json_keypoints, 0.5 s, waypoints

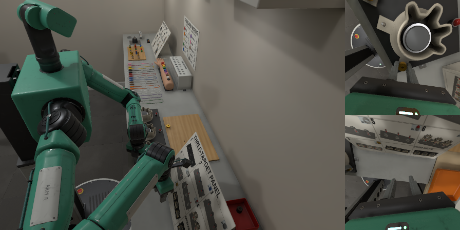R 339 -425 198, 0 0 -100, 15 -99 0, 36. L 326 -111 20, 0 0 -100, 75 -66 0, 22. Base. Camera 215 -825 900, 29 73 -62, 94 -34 3
{"right": {"points": [339.2, -425.1, 317.7, 334.7, -397.0, 197.8, 343.0, -452.7, 197.6]}, "left": {"points": [325.8, -111.1, 140.4, 341.6, -124.8, 20.4, 309.9, -97.0, 20.4]}, "base": [0.0, 0.0, 0.000]}

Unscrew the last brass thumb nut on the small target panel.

{"right": {"points": [339.2, -424.9, 317.6, 334.7, -396.9, 197.7, 343.0, -452.6, 197.6]}, "left": {"points": [324.4, -111.8, 140.6, 345.7, -130.4, 20.5, 303.0, -92.5, 20.6]}}
